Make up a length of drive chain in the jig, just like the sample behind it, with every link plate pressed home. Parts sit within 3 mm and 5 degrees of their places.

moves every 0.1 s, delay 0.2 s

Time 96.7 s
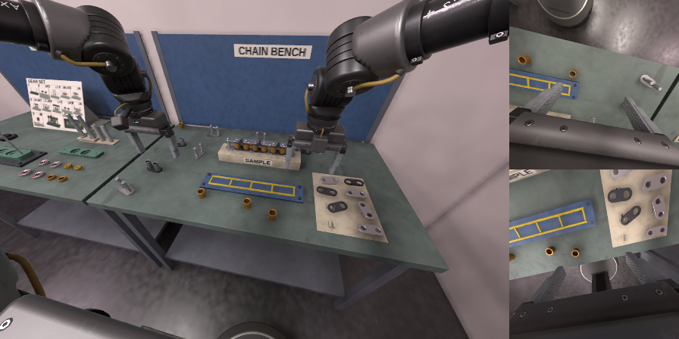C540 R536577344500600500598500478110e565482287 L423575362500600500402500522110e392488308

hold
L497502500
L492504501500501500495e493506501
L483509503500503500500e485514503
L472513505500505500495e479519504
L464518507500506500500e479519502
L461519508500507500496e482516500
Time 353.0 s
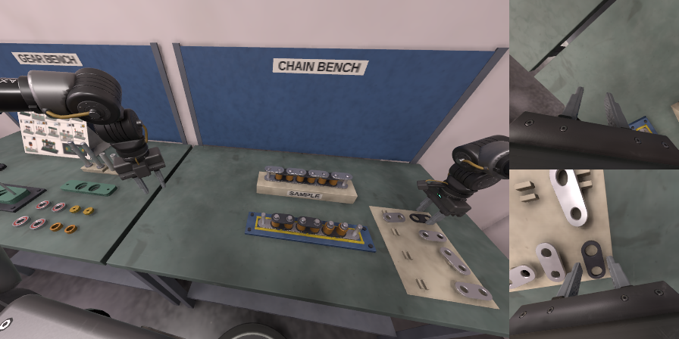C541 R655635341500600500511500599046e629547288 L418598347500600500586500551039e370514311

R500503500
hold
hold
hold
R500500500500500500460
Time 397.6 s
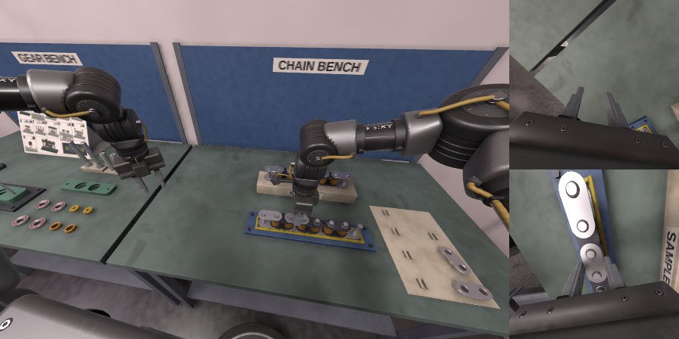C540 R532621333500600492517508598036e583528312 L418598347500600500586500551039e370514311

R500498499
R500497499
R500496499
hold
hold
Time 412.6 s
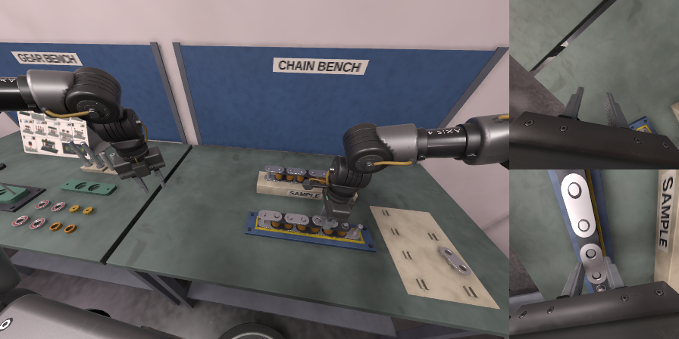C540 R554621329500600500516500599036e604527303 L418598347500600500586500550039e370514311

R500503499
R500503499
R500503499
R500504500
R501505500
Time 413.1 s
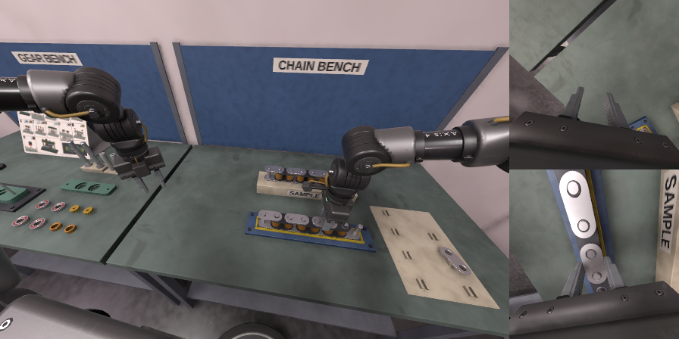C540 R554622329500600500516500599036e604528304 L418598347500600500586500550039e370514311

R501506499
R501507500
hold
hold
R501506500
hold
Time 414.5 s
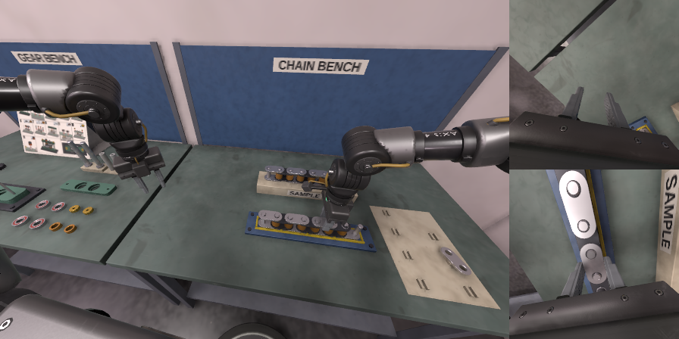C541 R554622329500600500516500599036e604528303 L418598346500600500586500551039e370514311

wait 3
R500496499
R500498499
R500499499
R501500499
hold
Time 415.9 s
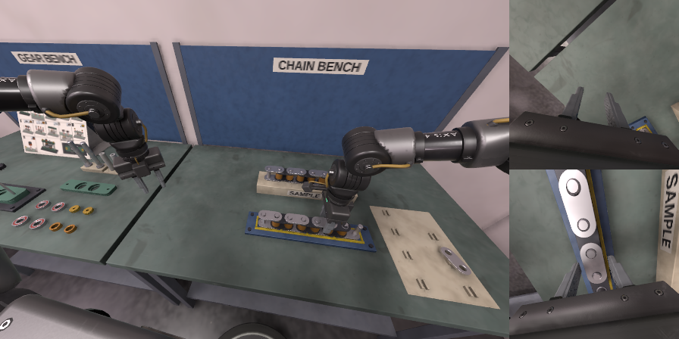C540 R554622329500600500516500599046e604528303 L418598347500600500586500551039e370514311

hold
R500496500
R500491500
R503484500500501500500e501486495
R507480499500503500500
R519480496500507500500
R530483492500511500500
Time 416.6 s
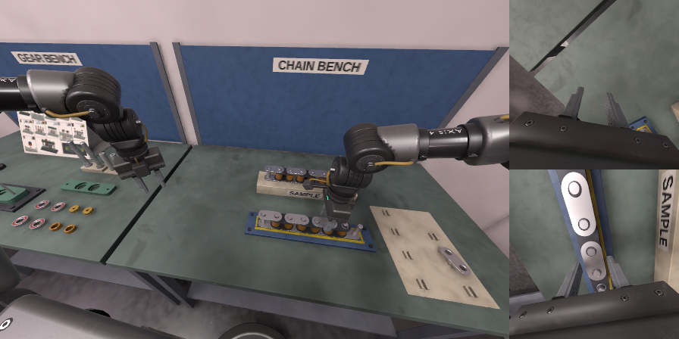C541 R556617328500600500517500598046e605524301 L418598347500600500586500551039e370514311

R540487490500514500500
R545490489500515500500
R546495489500517500500e533498472
R544499489499518500500
R543504489499519500500
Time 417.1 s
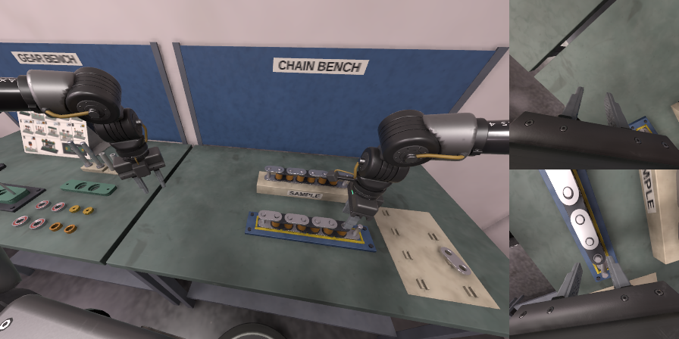C540 R574611324500600501540500592046e621521289 L418598347500600500586500551039e370514311

R543506489500519500500
R544507488500519499500
R545506487500520499500
R544505487500520500500e523507470
R544504488500519500500
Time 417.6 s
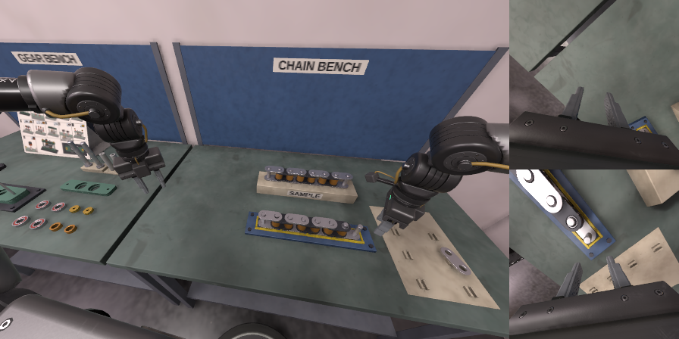C540 R594613318500600500566500575046e635525275 L418598347500600500586500551039e370514311

R543505488500519500500
R544506488500519499500
R544506488500519499500
R543505488500519500500
R543506488500519500500e512508475
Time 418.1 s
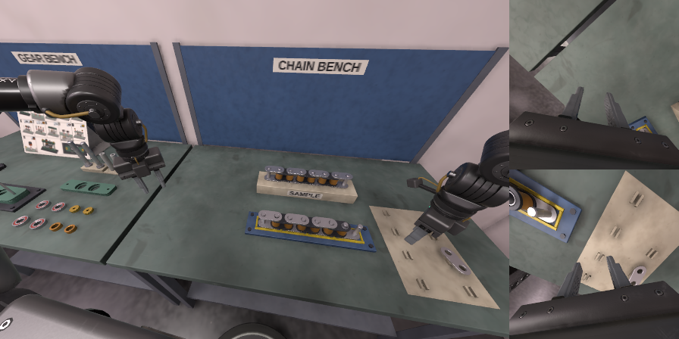C540 R617616312500600500587500549046e645530259 L418598347500600500586500551039e370514311

R543509489500518500500e509507478
R542512489500515499500
R541514489500513499500
R537516490500511499500
R529517493500508500500
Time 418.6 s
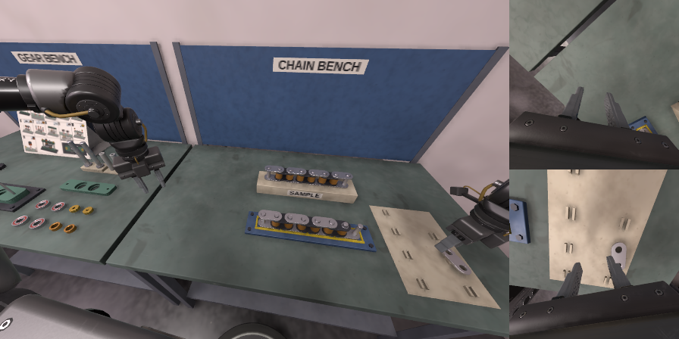C540 R638620306500600500598500520046e650535248 L418597347500600500586500551039e370513311

R518516497500504500500
R508515499500502499500
R502511500
R500507500
hold
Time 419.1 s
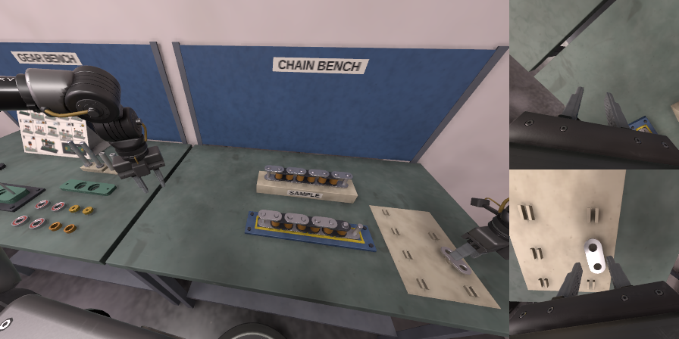C540 R649628303500600500599500510046e651539246 L418597347500600500586500551039e370514311

R500501500
hold
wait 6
R500501500
R501503500
R501506500
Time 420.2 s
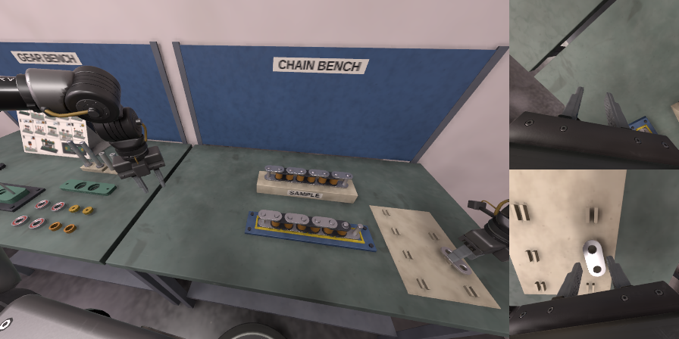C540 R649629303500600500599500510046e651539246 L418597347500600500586500550039e370514311

R501507500500500501500
R501508500
R500507499
R499506499
hold
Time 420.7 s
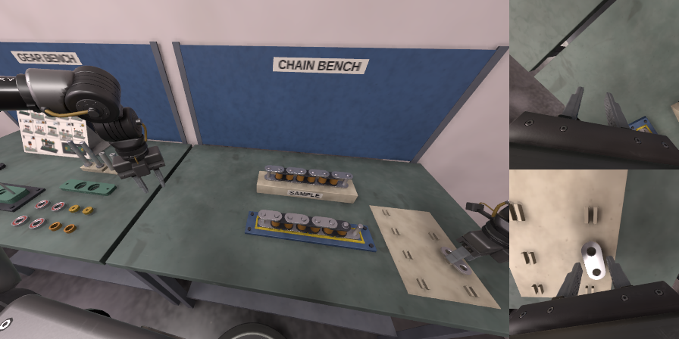C540 R650633303499600500599501510046e651541247 L418597347500600500586500550039e370513311

R500501500
hold
hold
R500500500499500500460
R500500500499500500460
R500500500500500500460
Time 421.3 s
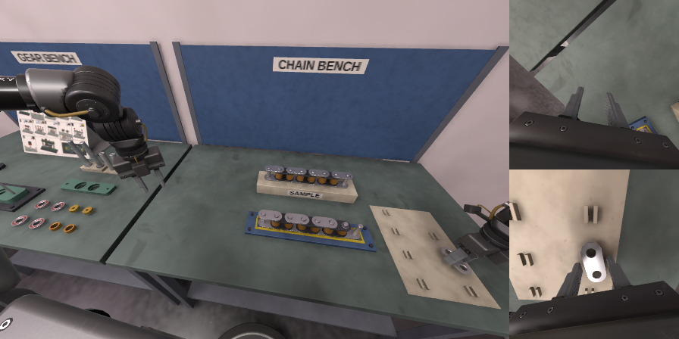C540 R649634303499600499599501510046e651541247 L418597347500600500586500551039e370514311

R500500500500500500460
R500500500500500500490
R500500500500500500490
R500500500500500500490
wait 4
R500497499
R499494500
R496488502501498500500
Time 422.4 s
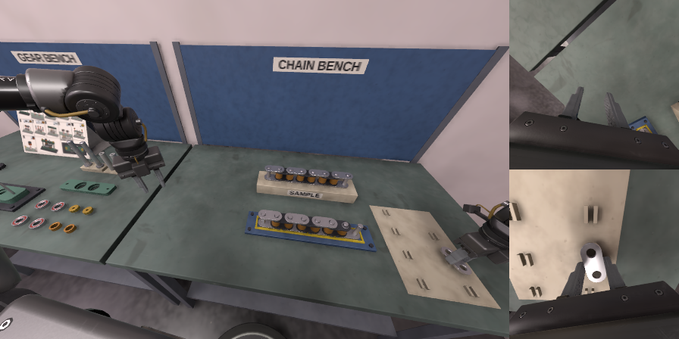C540 R649634303499600499599501510036e651541247 L418597347500600500586500550039e370514311

R491483504500495500500e498489502
R483480506500490500500e497486505
R475479508500486500500
R469480509500483500500
R467481509500482500500
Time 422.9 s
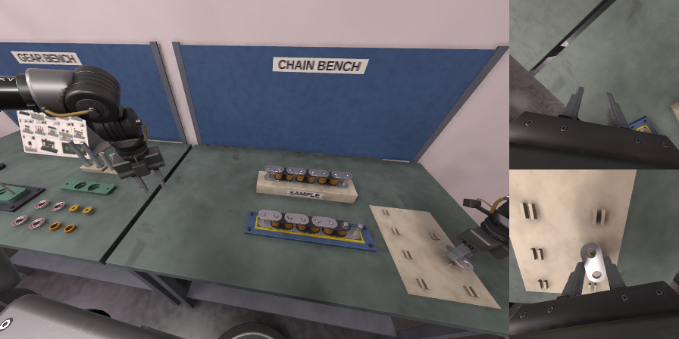C540 R643626305500600500597500523036e650537249 L418598347500600500586500550039e370514311

R466482510500481500500
R465484510500481500500
R465487509500482500500
R466490508500482500500e490488518
R466491508500482500500e488487519
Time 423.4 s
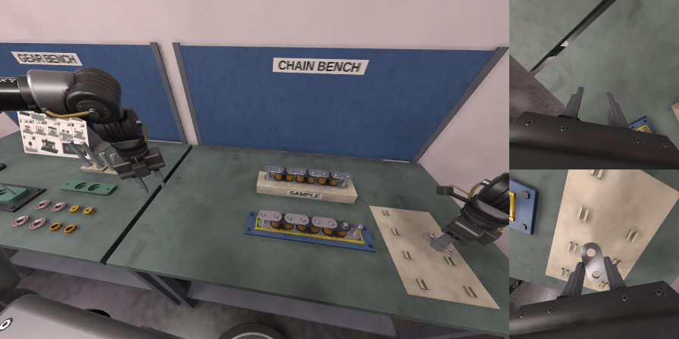C540 R628618310500600500587500550036e647532256 L418598347500600500586500551039e370514311

R466492508500481500500e487489519
R466492509500482501500e487491520
R466491510500482501500e486490521
R466492510500482500500e484490522
R467493509500481500500e483491522
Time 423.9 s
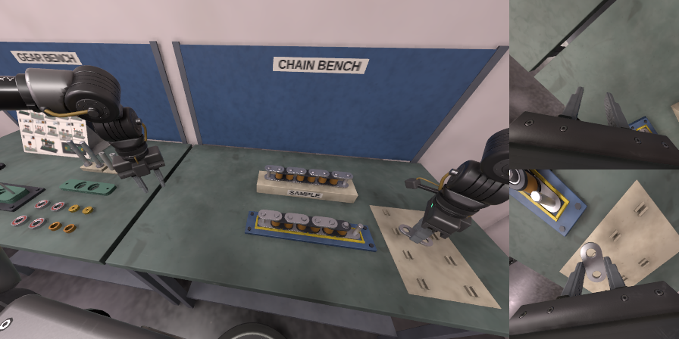C541 R611614315500600500566500575036e640526267 L418597347500600500586500550039e370513311

R467492510500481500500e482491522
R467493511500482501500e481491522
R467495510500483500500
R468496510500484500500
R468499509500486500500
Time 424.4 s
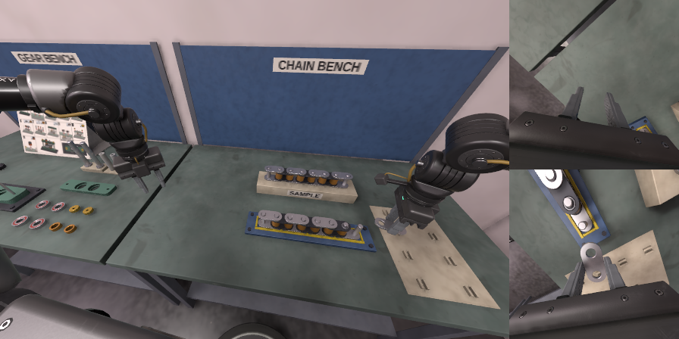C540 R594610320500600500539500592036e631521278 L418598347500600500586500551039e370514311

R468502508500489501500
R472505507500491501500
R478507506500493500500
R487508504
R494509501500499500500
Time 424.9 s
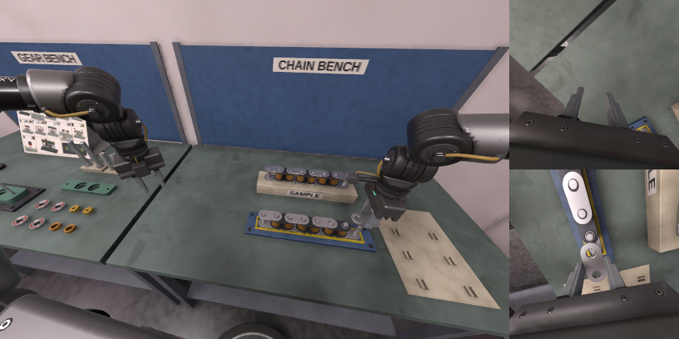C541 R578611324500600500519500598036e622521288 L418597347500600500586500550039e370514311

R499509500
R501508499
R501506500
R500504500
hold
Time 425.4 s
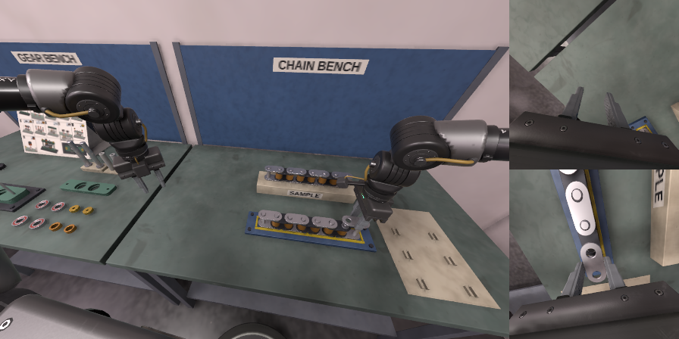C540 R576616325500600500517500599036e621524291 L418597347500600500586500550039e370514311

hold
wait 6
R500500500
R500501500
R500502500500499500500
R500503500
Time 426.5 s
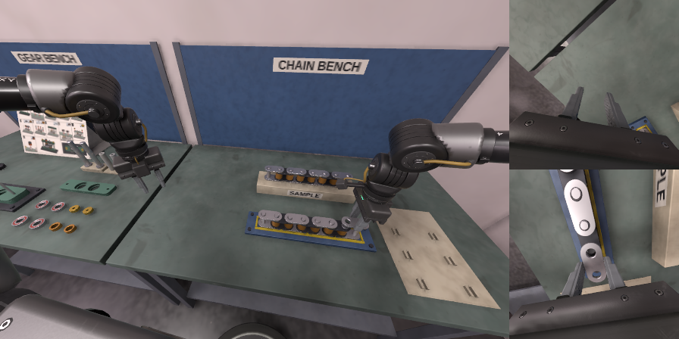C540 R576617325500600500517500599036e621525291 L418597347500600500586500551039e370514311

R499503500
R499503500e497498502
R500502500
hold
R500500500
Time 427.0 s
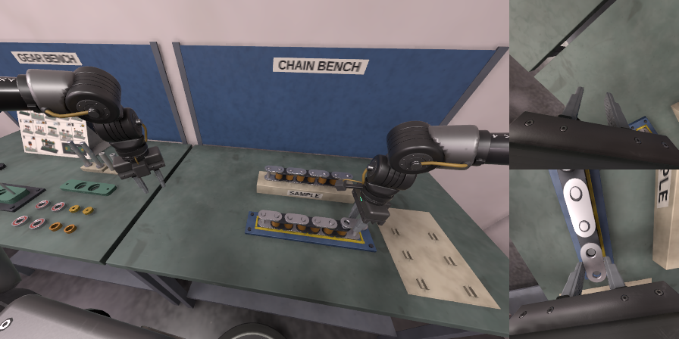C540 R576619325500600500516500599036e620525291 L418598347500600500586500550039e370514311

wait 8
R500500500
R500501500
R501502499
R501503499
R501503500
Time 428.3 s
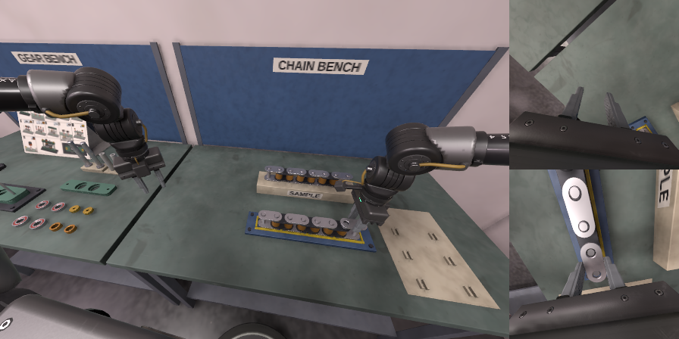C541 R576619325500600500516500599036e620525291 L418598347500600500586500551039e370514311

R500503500
R500503500
R500504499
R500504499
R500503499
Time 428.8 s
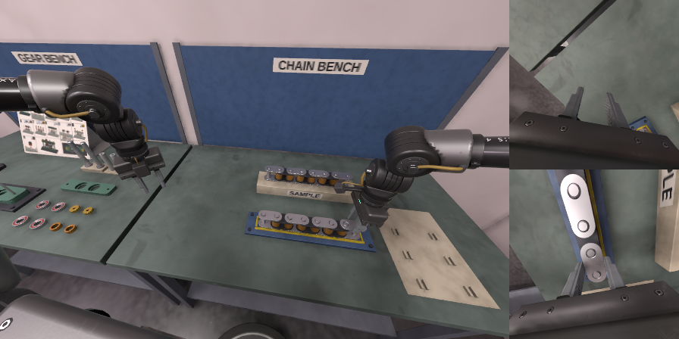C540 R576621325500600500516500599036e620527292 L418598347500600500586500551039e370514311

R500504499
R500505499
R500506499
R500507499499500500500
R500508499
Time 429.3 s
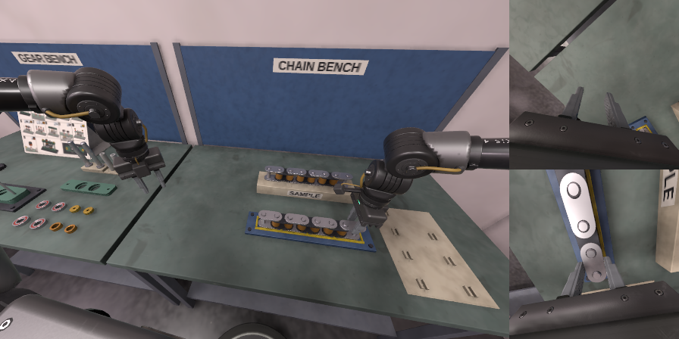C540 R576621326500600500516500599036e620527292 L418598347500600500586500550039e370514311

hold
R501508499
hold
R501508499
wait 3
R501507499
R501505499
R500503499
R500500499
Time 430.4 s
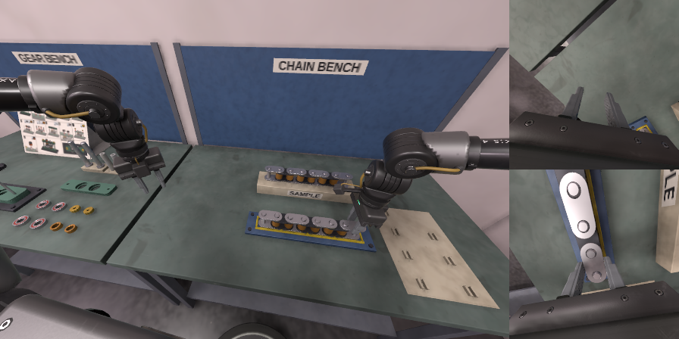C540 R576622326501600500516500599036e620527293 L418598347500600500586500551039e371514311

R500498499
R501497499
hold
R500496500
hold
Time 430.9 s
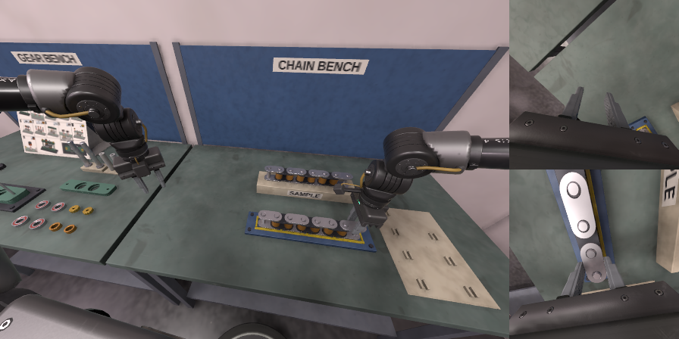C541 R576621325500600499516501599036e620527292 L418598346500600500586500550039e370514311

hold
hold
R500498500
R500499500
R500500500
R500501499
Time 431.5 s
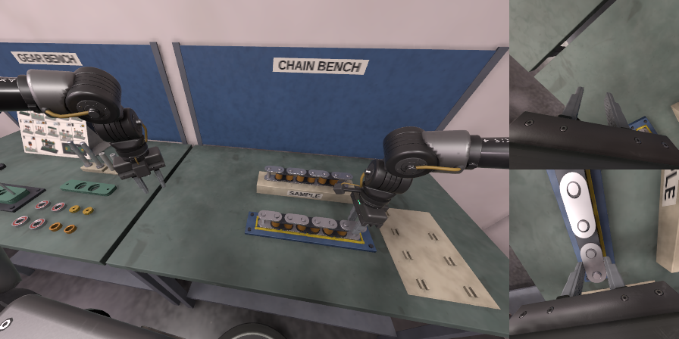C541 R576621325501600499516501599036e620527292 L418598347500600500586500550039e370514311

R500502499
hold
hold
R500502499499500500516
hold
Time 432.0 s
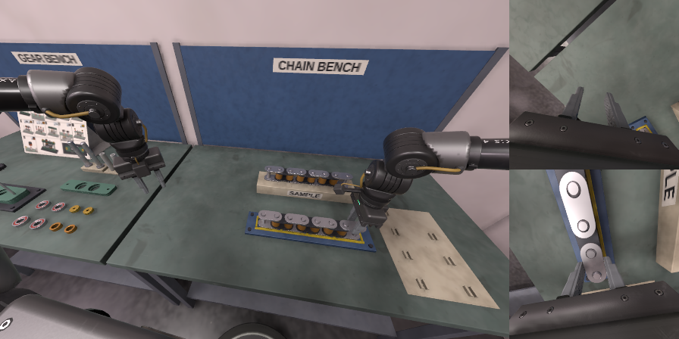C540 R576622325500600500516500599036e620527292 L418598347500600500586500550039e370514311

hold
R500501500500500500500
hold
hold
R500496500
R501492500
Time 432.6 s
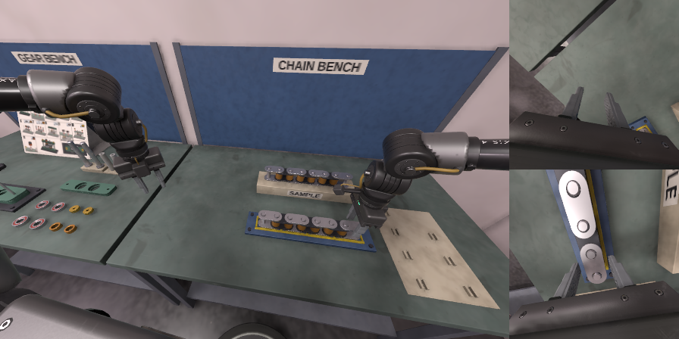C540 R576622325500600499516501599052e620528292 L418598347500600500586500551039e370514311

R501484499
R501478497500500500505
R502473491
R504471485500500500511
R507470479e509475479
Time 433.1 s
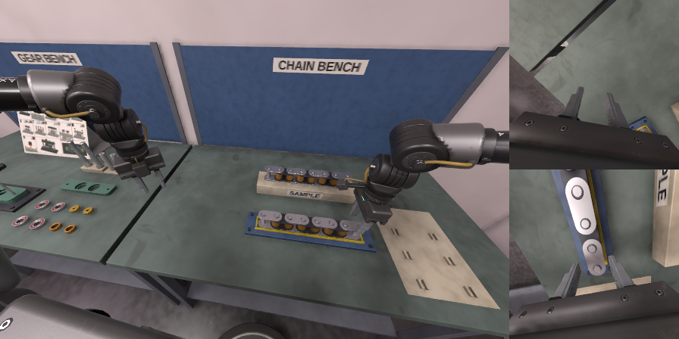C541 R577612323500600499516501599062e621522289 L418598347500600500586500550039e370514311

R508470476500500500505e507468474
R508469475e507470473
R507471477e508478475
R505477482
R504485487
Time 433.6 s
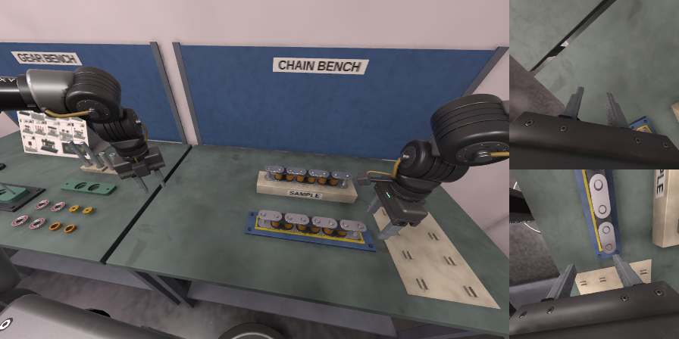C540 R580598313500600500516500599068e626509277 L418598347500600500586500550039e370514311

hold
R501498498499500500505
hold
hold
R500500500500500500497
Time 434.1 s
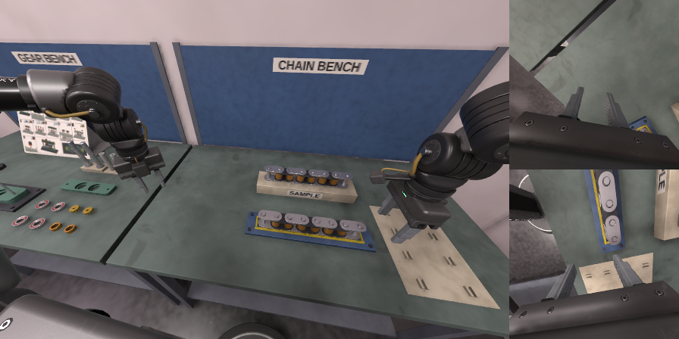C540 R581594309500600499516501599073e627507273 L418598347500600500586500551039e370514311

hold
hold
hold
hold
hold
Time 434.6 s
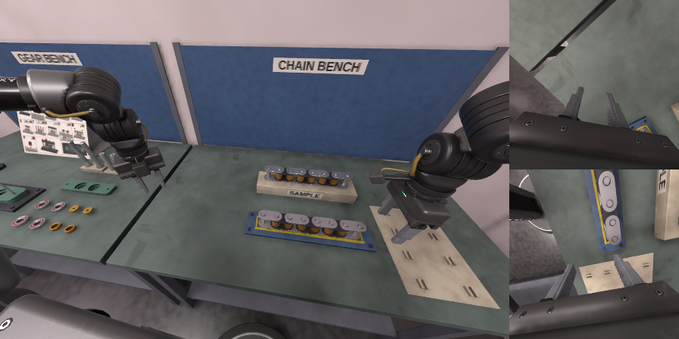C540 R581594309500600499516501599070e627507273 L418598347500600500586500551039e370514311

hold
hold
hold
hold
hold
